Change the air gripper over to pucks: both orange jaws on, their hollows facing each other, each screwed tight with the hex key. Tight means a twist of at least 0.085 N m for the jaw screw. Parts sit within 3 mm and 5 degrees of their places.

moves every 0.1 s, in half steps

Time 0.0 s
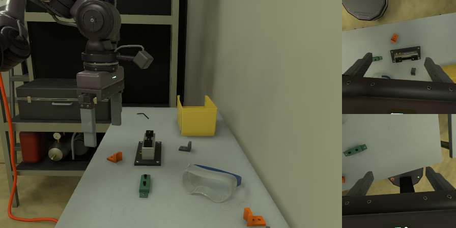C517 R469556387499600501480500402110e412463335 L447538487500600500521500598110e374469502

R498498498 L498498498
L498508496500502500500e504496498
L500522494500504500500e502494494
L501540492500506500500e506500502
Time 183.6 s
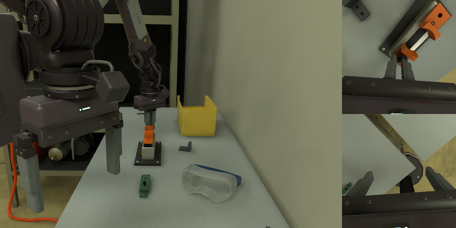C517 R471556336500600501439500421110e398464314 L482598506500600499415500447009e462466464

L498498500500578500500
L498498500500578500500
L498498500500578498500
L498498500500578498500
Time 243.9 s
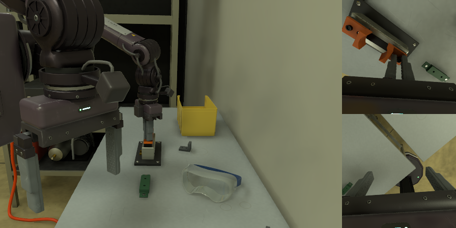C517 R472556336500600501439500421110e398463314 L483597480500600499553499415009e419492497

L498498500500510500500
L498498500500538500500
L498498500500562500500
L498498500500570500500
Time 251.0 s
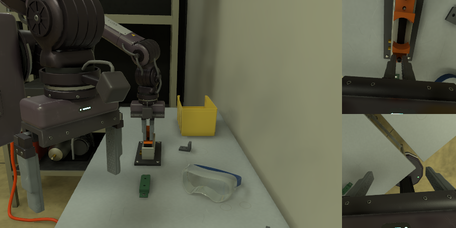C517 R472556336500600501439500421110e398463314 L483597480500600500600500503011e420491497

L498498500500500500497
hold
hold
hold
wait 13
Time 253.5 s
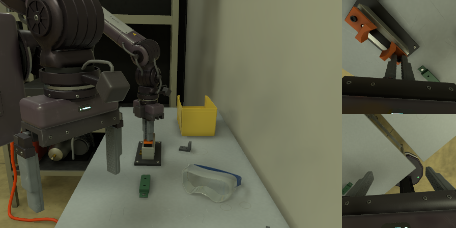C517 R471556336500600501439500421110e398463314 L483597480500600500560500420009e423484494

L498498500500578500500
L498498500500578498500
L498498500500578498500
L498498500500576500500
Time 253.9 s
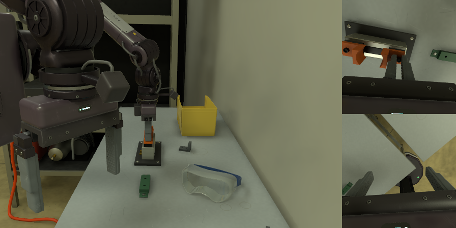C517 R471556336500600501439500421110e398463314 L483597479500600500505500400009e425480491

L498498498500576500500
L498498498500578500500
L496498500500578500500
L496498500500576500500
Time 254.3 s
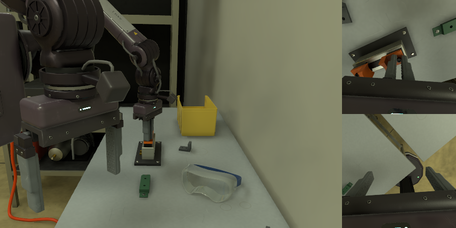C517 R472556336500600501439500421110e398463314 L483597479500600500454500411009e428476488

L496498500500576500500
L498498498500578500500
L498498498500578500500
L498498498500578500500
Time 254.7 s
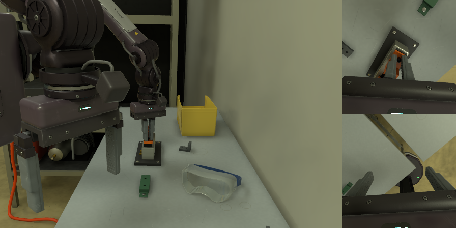C517 R471556336500600501439500421110e398463314 L483597479500600500409500459009e431472485

L496498500500576500500
L496498500500566500500
L496498500500538500500
hold
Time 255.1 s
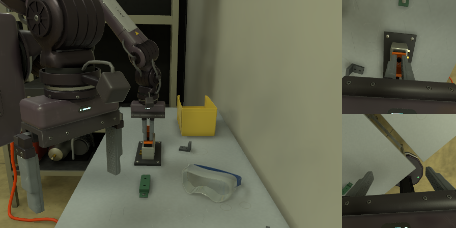C517 R472556336500600501439500421110e398463314 L483597479500600500400500497009e433469482

hold
hold
L498498500500500500507
hold
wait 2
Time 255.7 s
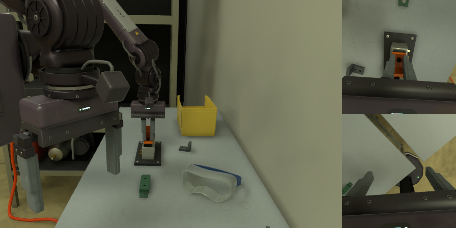C517 R471556336500600501439500421110e398463314 L483597479500600500400500497016e433469482

hold
hold
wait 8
L496498498500492500500
L496498498500470500500
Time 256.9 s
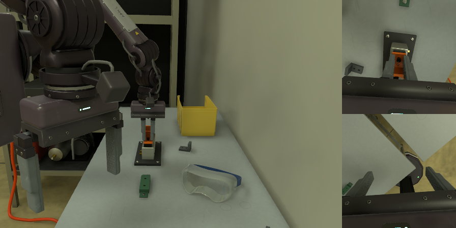C517 R472556336500600501439500421110e398463314 L483597479500600500400500494016e433469482

L498498500500450500500
L498498500500440500500
L496500500500438500500
L496500500500440498500
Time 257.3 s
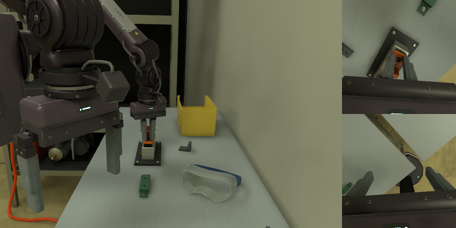C517 R472556336500600501439500421110e398463314 L483598479500600500414500448016e432471484

L498498500500440498500
L498496500500440500500
L498498498500442500500
L498498500502442500500
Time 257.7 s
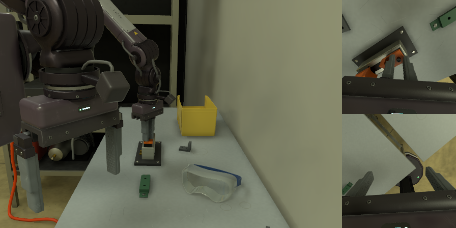C517 R471556336500600501439500421110e398463314 L483597479500600500446500416016e429474486

L498498500500440500500
L498498500500440500500
L498498500500440500500
L498498500500440500500
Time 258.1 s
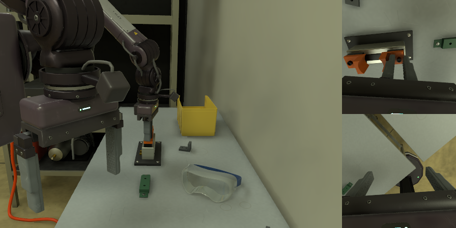C517 R472556336500600501439500421110e398463314 L483597480500600500490500400016e428476488

L498500500500440500500
L498500498500440500500
L496498498500440500500
L496498498500440500500
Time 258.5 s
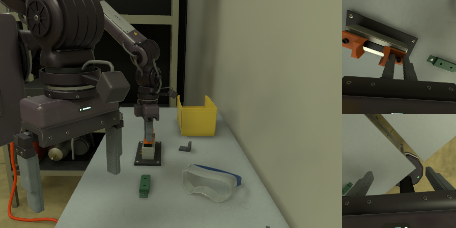C517 R472556336500600501439500421110e398463314 L483597480500600500536500407016e427478490

L496498500500440500500
L498498500500440500500
L498498500500440500500
L496498500502440500500
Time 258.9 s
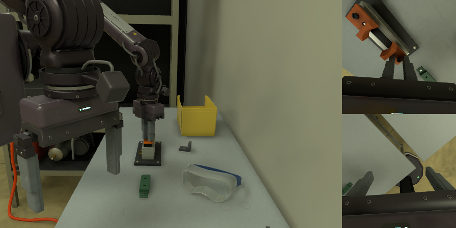C517 R472556336500600501439500421110e398463314 L483597480500600500574500433016e425480491

L498498498502442500500
L498498498500442500500
L498500500500440500500
L496500500500440500500
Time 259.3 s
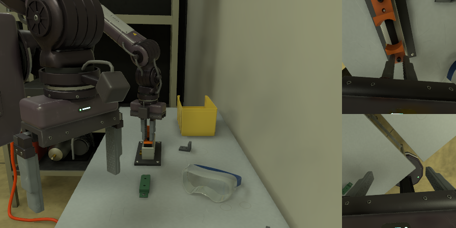C517 R472556336500600501439500421110e398463314 L483598480500600500596500473016e424483493

L496498500500440500500
L498498500500448500500
L498498500500472500500
hold
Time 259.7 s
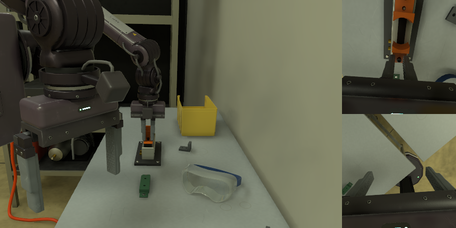C517 R471556336500600501439500421110e398463314 L483597480500600500600500503016e423485494

hold
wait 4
L498498498500498498497
hold
L498498500500500500500
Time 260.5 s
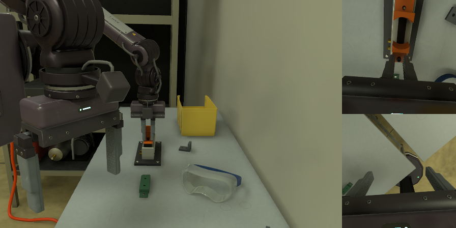C517 R472556336500600501439500421110e398463314 L483597480500600500600500503013e422485494

L498498500500502500497
hold
L496498500500500500497
hold
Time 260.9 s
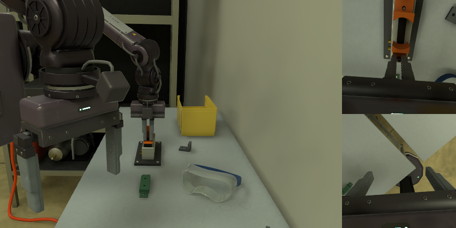C517 R471556336500600501439500421110e398463314 L483597480500600500600500503009e423485494

L498498500
hold
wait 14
L498498500500510500500
L498498500500540500500
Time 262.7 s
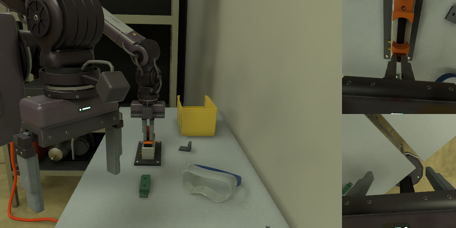C517 R471556336500600501439500421110e398463314 L483597480500600500600500500009e423484494

L498498500500566500500
L498498500500576500500
L498498500500576498500
L498498500500576498500
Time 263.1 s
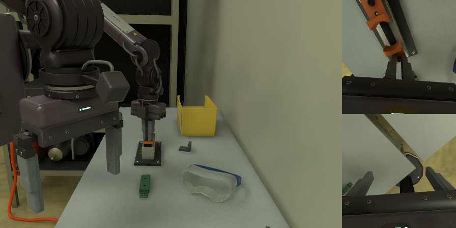C517 R472556336500600501439500421110e398463314 L483597480500600500585500448009e425481491

L496498500500578500500
L496498500500578500500
L498498500500578500500
L498498500500578500500
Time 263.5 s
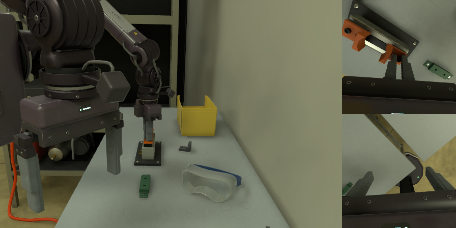C517 R472556336500600501439500421110e398463314 L483597480499600500541500409009e428476489

L498498500500576498500
L498498500500576498500
L498498500500576500500
L498498500500578500500
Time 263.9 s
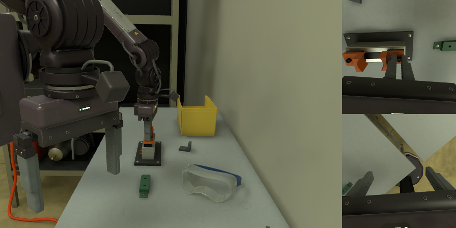C517 R471556336500600501439500421110e398463314 L483597479499600500483500402009e431473486

L498498500500578498500
L498498500500578498500
L498498500500578500500
L498498500502576500500
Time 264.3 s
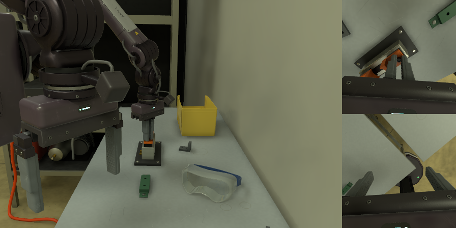C517 R471556336500600501439500421110e398463314 L483597479500600500430500429009e434469482

L498498500500576500500
L498498498500578500500
L498498498500578500500
L498498500500568500500
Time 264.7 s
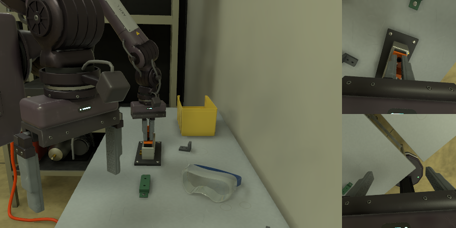C517 R472556336500600501439500421110e398463314 L483597479500600500404500473009e437466478

L498498500500538498500
hold
L498498500500500500500
hold
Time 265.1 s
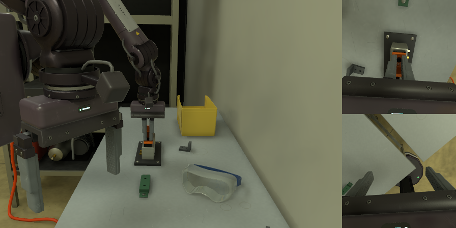C517 R471556336500600501439500421110e398463314 L483597479500600500400500497009e438465477

L498498500500500500508
hold
hold
hold
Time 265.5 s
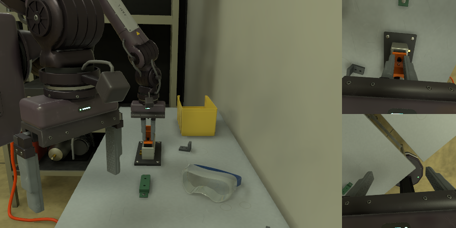C517 R472556336500600501439500421110e398463314 L483597479500600500400500498017e438465477

hold
hold
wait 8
L496498500500492498500
L496498500500470498500
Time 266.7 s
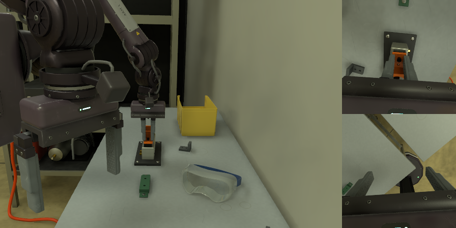C517 R472556336500600501439500421110e398463314 L483597479500600500400500495017e438465477

L498498498500448500500
L498500498500440500500
L498500500500440500500
L496498500500440500500
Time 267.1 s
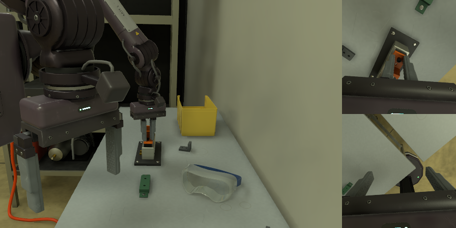C517 R471556336500600501439500421110e398463314 L483598479500600500409500459017e436467480

L496498500500440500500
L496498500500442500500
L498498500500442500500
L498498500500440500500
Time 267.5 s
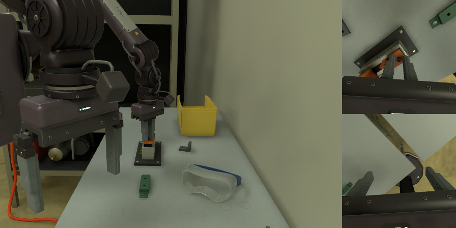C517 R471556336500600501439500421110e398463314 L483597479500600500441500419017e434469482

L498498500500440500500
L498498500500440500500
L498498498500440500500
L496498498500440500500
